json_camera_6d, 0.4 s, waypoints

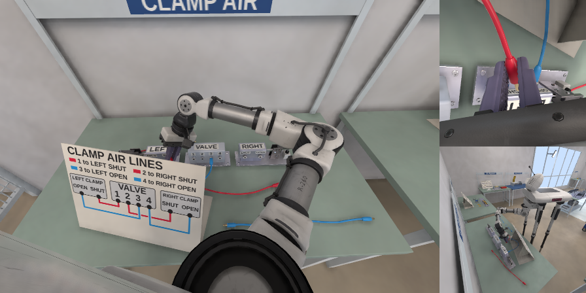R -180 42 633, -42 77 49, -75 2 -67, 12. Base. Head 16 49. Camera 625, 0 -66 -76
{"arm": {"position": [-0.180, 0.042, 0.633], "rotation": [0.521, 0.641, -0.564, -0.746, 0.021, -0.666], "gripper": 0.012}, "base": [0.000, 0.000, 0.000], "head": [0.278, 0.856]}

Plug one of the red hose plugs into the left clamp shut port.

{"arm": {"position": [-0.211, 0.075, 0.667], "rotation": [0.139, 0.746, -0.651, -0.841, -0.258, -0.475], "gripper": 0.000}, "base": [0.000, 0.000, 0.000], "head": [0.278, 0.856]}
